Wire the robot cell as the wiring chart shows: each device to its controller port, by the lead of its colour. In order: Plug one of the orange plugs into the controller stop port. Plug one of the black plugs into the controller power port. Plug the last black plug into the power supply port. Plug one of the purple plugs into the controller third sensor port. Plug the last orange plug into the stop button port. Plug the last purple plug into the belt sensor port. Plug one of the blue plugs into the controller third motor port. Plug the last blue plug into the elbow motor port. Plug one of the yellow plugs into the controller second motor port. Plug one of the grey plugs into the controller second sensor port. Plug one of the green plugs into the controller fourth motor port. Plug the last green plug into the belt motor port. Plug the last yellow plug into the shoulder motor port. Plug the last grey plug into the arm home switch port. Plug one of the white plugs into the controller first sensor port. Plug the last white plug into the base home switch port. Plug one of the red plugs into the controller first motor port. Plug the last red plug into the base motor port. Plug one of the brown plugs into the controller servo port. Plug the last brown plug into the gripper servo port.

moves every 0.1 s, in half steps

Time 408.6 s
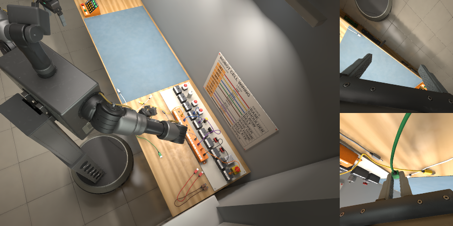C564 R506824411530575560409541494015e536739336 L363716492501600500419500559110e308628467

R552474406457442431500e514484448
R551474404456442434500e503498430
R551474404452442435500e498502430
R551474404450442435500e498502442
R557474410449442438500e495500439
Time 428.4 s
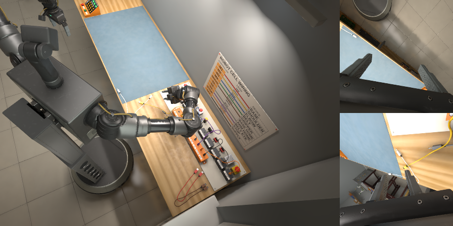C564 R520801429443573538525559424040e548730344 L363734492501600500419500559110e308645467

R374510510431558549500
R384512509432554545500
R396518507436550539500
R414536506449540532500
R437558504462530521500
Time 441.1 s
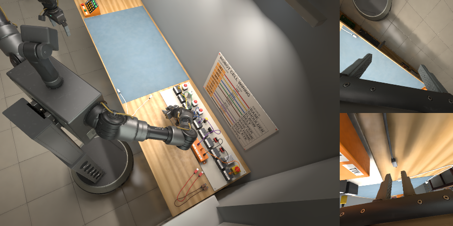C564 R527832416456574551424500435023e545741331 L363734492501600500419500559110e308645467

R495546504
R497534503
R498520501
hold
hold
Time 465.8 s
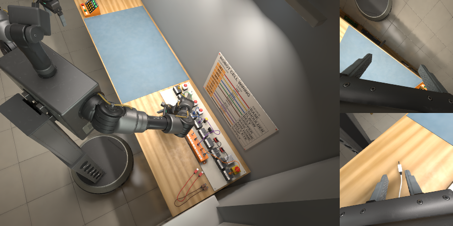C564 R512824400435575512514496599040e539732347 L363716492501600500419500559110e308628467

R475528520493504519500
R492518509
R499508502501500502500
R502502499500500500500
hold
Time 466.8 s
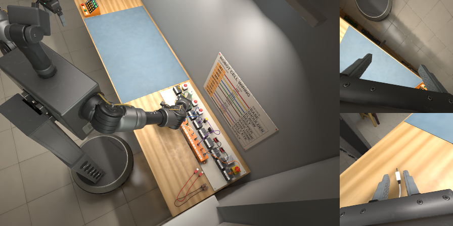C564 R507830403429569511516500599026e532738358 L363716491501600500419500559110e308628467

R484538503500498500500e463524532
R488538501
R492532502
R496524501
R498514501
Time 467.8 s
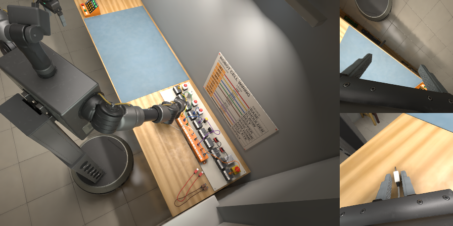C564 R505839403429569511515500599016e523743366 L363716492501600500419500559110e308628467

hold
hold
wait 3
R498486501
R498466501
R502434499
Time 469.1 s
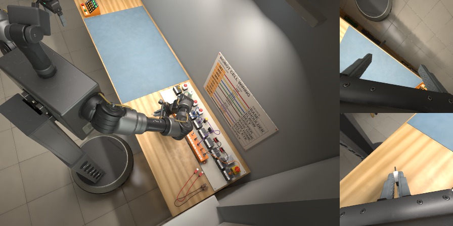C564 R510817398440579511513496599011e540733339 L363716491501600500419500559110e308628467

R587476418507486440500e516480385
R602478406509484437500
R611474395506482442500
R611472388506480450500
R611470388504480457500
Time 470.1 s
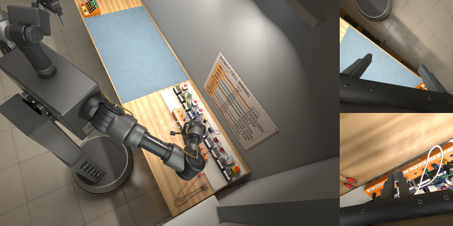C564 R557805353507599515476487596011e542705288 L363716491501600500419500559110e308628467

R632476461510482449500
R640480488510484443500
R647484519511486438500
R643488540512488440500
R622500548510492449500e505550530
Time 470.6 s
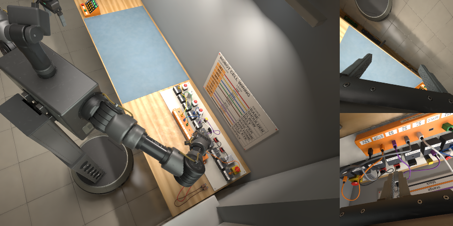C564 R593799349548583527457495590011e541702283 L363716491501600500419500559110e308628467

R593514541507496460500
R560540533505498476500
R531566522
R512584511
R502588506
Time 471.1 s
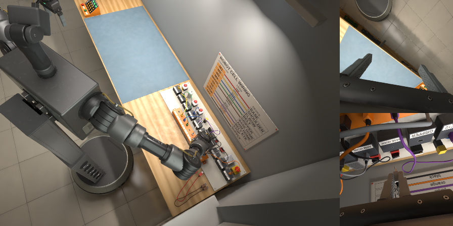C564 R608809355562572531455500589011e541716292 L363716492501600500419500559110e308628467

R497570503
R497548503
R499522502
hold
R498500501
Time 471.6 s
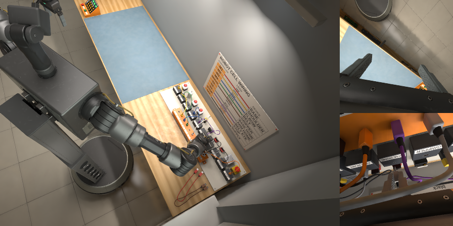C564 R608820356562572531455500589011e539725296 L363716491501600500419500559110e308628467

hold
hold
hold
hold
hold
R500506500
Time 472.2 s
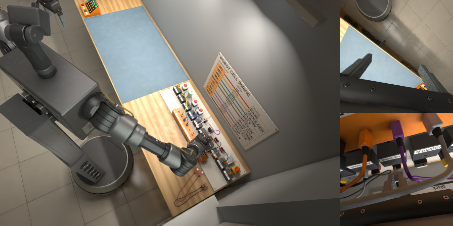C564 R608820356562572531455500589011e539724296 L363716491501600500419500559110e308628467

R500512500
R500516500
R500516500
R498516501
R498514501
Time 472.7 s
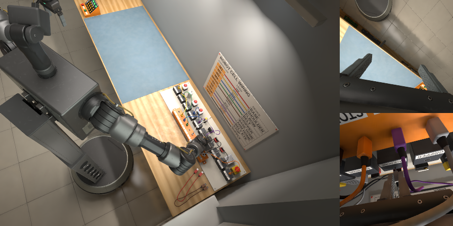C564 R607823356562572531455500589011e538727298 L363716491501600500419500559110e308628467

hold
hold
R500504500500500500500
hold
hold
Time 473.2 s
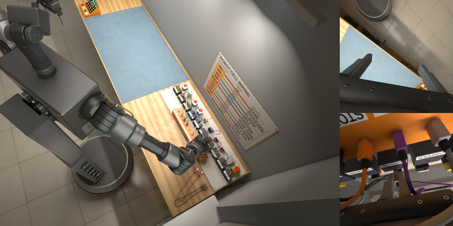C564 R607824356562572531455500589011e538728298 L363716491501600500419500559110e308628467

R500514500
R500524500
R500530500
R500530500
hold
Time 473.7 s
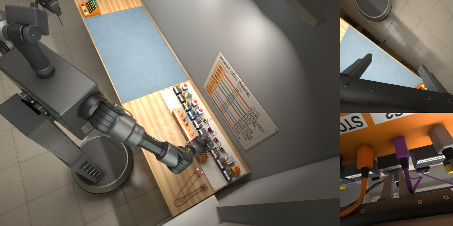C564 R607826356563571532455500589011e537730300 L362716491501600500419501559110e308628467

hold
R500510500
R500502500
R500498500
R500496500
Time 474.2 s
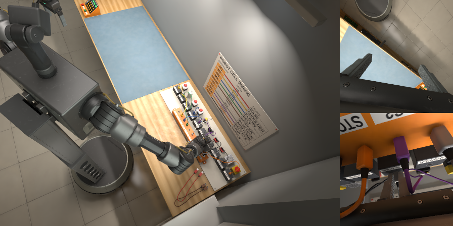C564 R608826356562572531455500589011e537730299 L363716492500600500419500559110e308628467

hold
hold
hold
hold
R500496500500500500513
hold
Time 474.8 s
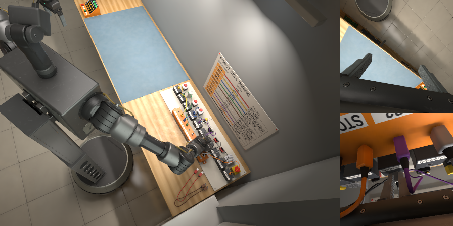C564 R608826356562572531455500589015e537730299 L363716491500600500419500559110e308628467

hold
hold
R496494499
R490484495
R473460487
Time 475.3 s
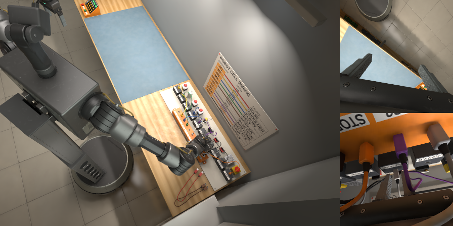C564 R607824355562572531455500589024e537728298 L363716492501600500419500559110e308628467

R448434473
R421410458
R394396445498498499500
R383404441493492498516
R390426443484482494500
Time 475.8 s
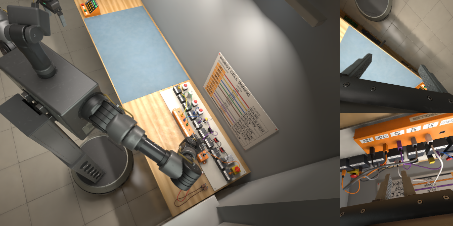C564 R585802344562572531453503588029e538706281 L363716491501600500419500559110e308628467

R415456450472468491500
R444484458461454488500
R474504462452442485500
R496514459444432481500
R511516451442426479500
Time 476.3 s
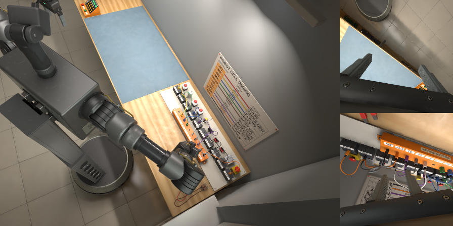C564 R576800334558576530424537553040e537694276 L363716492501600500419500559110e308628467

R517518443440424480500
R519520436440422480500
R520520432442424481500
R520522432445422483500
R522522431447420482500
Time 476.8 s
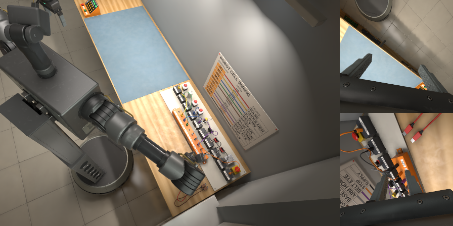C564 R580805319552581528422558476040e537690275 L363716492501600500419500559110e308628467

R522522431447420482500
R521520429447418482500
R520520432449418482500
R520520432451418483500
R520522432451416483500
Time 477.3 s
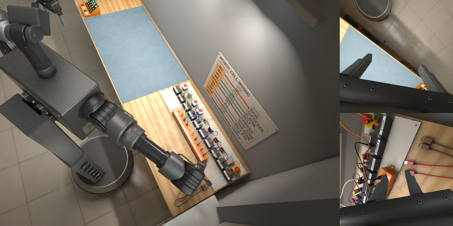C564 R586810302546585526469542415040e537691274 L363716491501600500419500559110e308628467

R521520429452414485500
R518522432454416486500
R519520436458418485500
R515524446463426488500
R512532455470438490500
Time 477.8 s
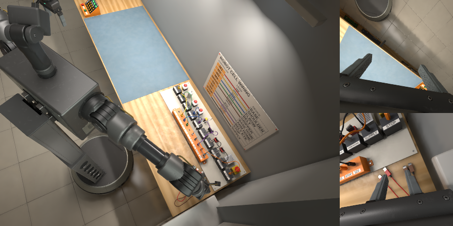C564 R590815287539589523535509407040e536695274 L363716491501600500419500559110e308628467

R508548469477456492500
R506562479486472494500
R505562488493486498500e492568517
R502548493
R502524499
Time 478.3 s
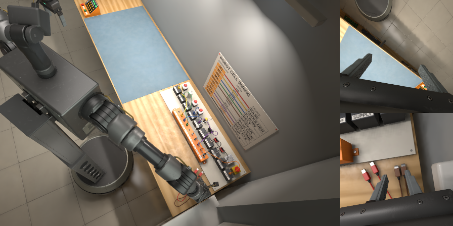C564 R591828283537590523551501414040e534709276 L363716491501600500419500559110e308628467

R498510501
R498502501499500498500
hold
hold
R514504506500500500475
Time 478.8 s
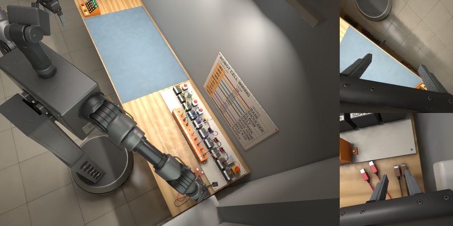C564 R591829283538590523551500414040e534711277 L363716491501600500419500559110e308628467

R527510515
R543516525
R546518530
R543514525498500501500
R528510517
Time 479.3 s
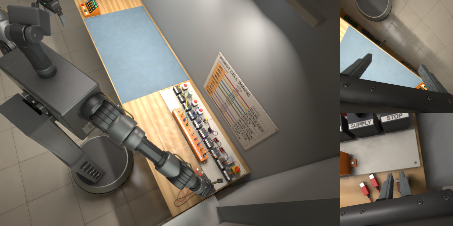C564 R600832289537590523551500414015e534719282 L363716492501600500419500559110e308628467

R515510508
R505512503
R502516499
R500520500
R498524501
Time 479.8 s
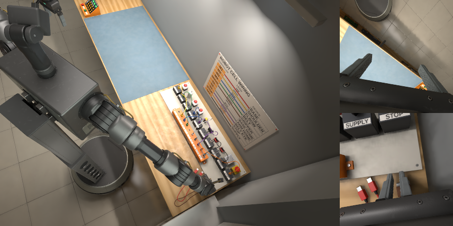C564 R601835290537590522551500414015e534725286 L363716491501600500419500559110e308628467

R500524500
R500520500
R500514500500500500523
R500506500
R498504501
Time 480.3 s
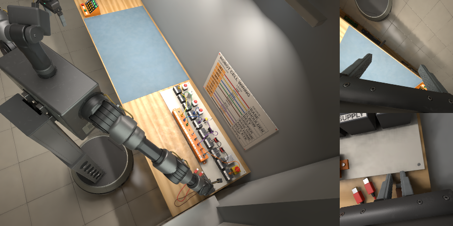C564 R601840290537590522551500414026e532731289 L363716491501600500419500559110e308628467

hold
hold
hold
R500500500500500500484
hold
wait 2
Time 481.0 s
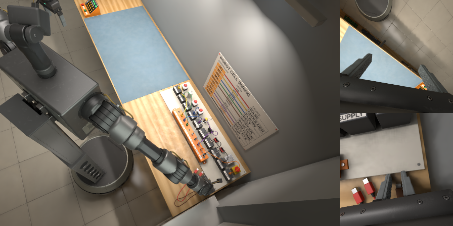C564 R601840290537590522551500414022e532731289 L363716491501600500419500559110e308628467

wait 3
R497500497
R492500494
R477500486
R463498480
R455498474
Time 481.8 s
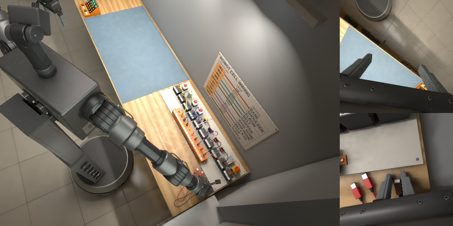C564 R598840287537590522551500414022e531728285 L363716492501600500419500559110e308628467

R462498476
hold
R495502497
hold
hold
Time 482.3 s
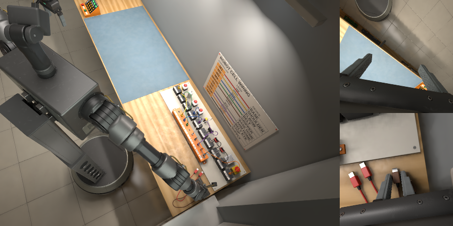C564 R593840284537590522551500414022e531726282 L363716491501600500419500559110e308628467

R501500502
R500498500500500500478
hold
R500500500
hold
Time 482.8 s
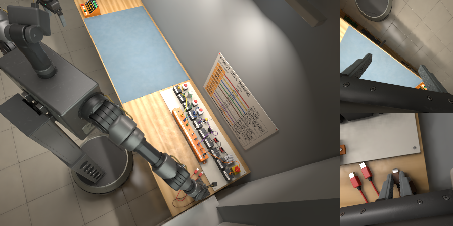C564 R593840285537590522551500414015e531726282 L363716491501600500419500559110e308628467

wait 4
R498500501
hold
hold
hold
R500494500
R501484502
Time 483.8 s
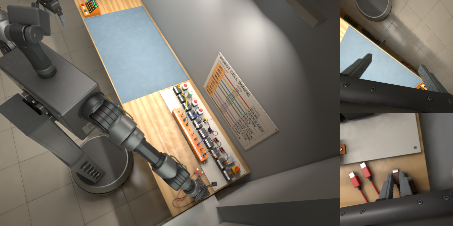C564 R593839285537590522551500414015e531725282 L363716491501600500419500559110e308628467

R501468510
R500456521500496500500
R491450542500486500500
R481450562500476500500
R457466581501466502500
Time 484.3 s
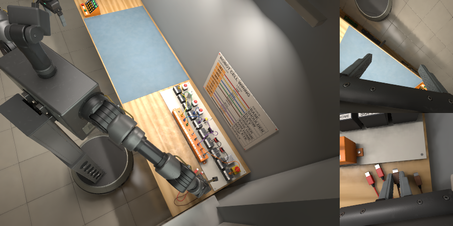C564 R592830292536590525558499418015e535712279 L363716491501600500419500559110e308628467

R439488582501462502500
R433520549501470502500
R444542508502482499500
R464554477
R485550469
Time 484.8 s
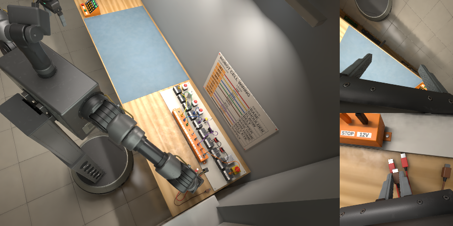C564 R579834301530590532573500432015e534713278 L363716492501600500419500559110e308628467

R498536478
R499524488500500500510
R499512498500500500507
hold
hold
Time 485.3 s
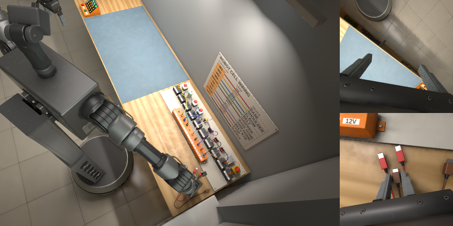C564 R579839298530590532573500432022e532719279 L363716492501600500419500559110e308628467

hold
hold
R500500500
R500490500
R500478500
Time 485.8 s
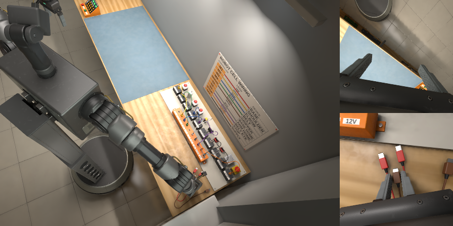C564 R578839298530590532573500432022e533718279 L363716491501600500419500559110e308628467

R502458499
R500446500
R499446498
R498458501
R500476500500500500500
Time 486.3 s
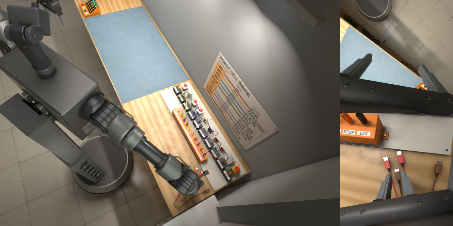C564 R578828298530590532573500432022e535707276 L363716491501600500419500559110e308628467

hold
hold
hold
hold
R500486500500500500518
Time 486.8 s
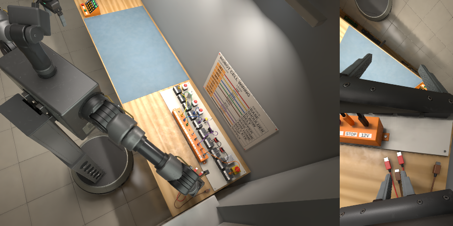C564 R579827297530590532573500432022e535705276 L363716491501600500419500559110e308628467

R500472500501504502500
R500458500505512503500
R499454502510524507500
R500464500518542513500
R502480501526558517500
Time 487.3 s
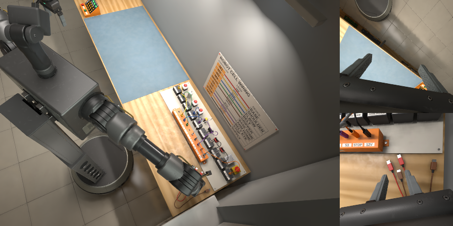C564 R579819298531589533562507422040e536697274 L363716491501600500419500559110e308628467

R501496502534572523500
R502498501539582526500
R507498502542586529500
R509496502543588533500
R514494504545586533500
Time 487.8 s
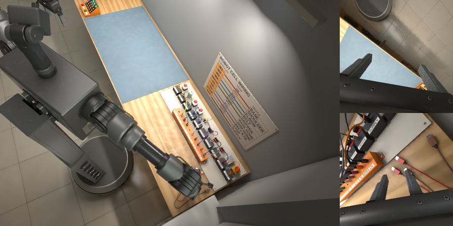C564 R580818298535585539497542409040e535699274 L363716491501600500419500559110e308628467

R516492504544586535500
R518492503546584535500
R520492503546584537500
R518494503549582538500
R518492503547582538500
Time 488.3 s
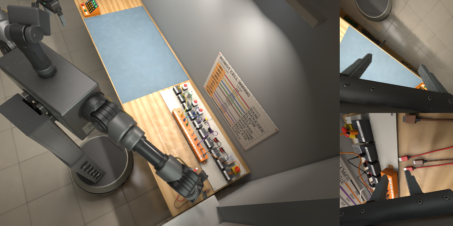C564 R584816299539581544437558449040e534701273 L363716491501600500419500559110e308628467

R514494504549580540500
R513494502549580540500
R507496502552578543500
R504496501550576544500
R502502501547570540500
